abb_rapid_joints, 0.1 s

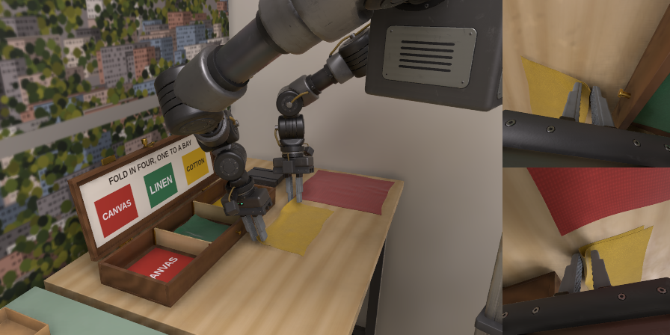R joints 64 7 -112 40 -59 18 20, 519 -157 22, -24 18 -95, -93 -32 18, 16. L joints 57 12 -98 64 -59 -4 66, 450 70 20, -19 -24 -95, 93 27 -26, 16. Torso joints 944. Base. Camera -197 745 553, 66 -66 -35, -71 -70 -1
T_ROB_R: MoveAbsJ [64.0,7.3,-112.2,40.3,-59.0,17.8,20.3], vmax, fine, tool0;
T_ROB_R: g_MoveTo 15.9;
T_ROB_L: MoveAbsJ [57.4,11.7,-98.3,64.4,-58.7,-4.5,66.3], vmax, fine, tool0;
T_ROB_L: g_MoveTo 15.9;
Set_torso [944.2];
Set_base [0.0,0.0,0.0];

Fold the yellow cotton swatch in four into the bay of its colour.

T_ROB_R: MoveAbsJ [64.9,7.6,-112.2,43.2,-58.9,14.6,20.6], vmax, fine, tool0;
T_ROB_L: MoveAbsJ [57.4,12.7,-97.6,66.3,-58.2,-6.2,67.9], vmax, fine, tool0;
